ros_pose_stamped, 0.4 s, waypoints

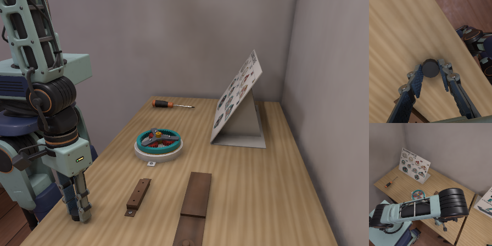R 259 -268 24, 0 1 -100, -92 38 1, 34. Base. Camera 600 -701 466, -17 89 -42, 98 19 -1
pose: {position: {x: 0.2587, y: -0.2681, z: 0.0237}, orientation: {x: -0.556, y: 0.831, z: 0.003, w: 0.000}}
gripper: {position: 0.0339}
base: {forward: 0.0000, left: 0.0000, turn_left: 0.000}

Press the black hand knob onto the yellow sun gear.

pose: {position: {x: 0.2613, y: -0.2645, z: 0.0522}, orientation: {x: -0.567, y: 0.824, z: 0.002, w: 0.000}}
gripper: {position: 0.0240}
base: {forward: -0.0001, left: 0.0001, turn_left: 0.000}
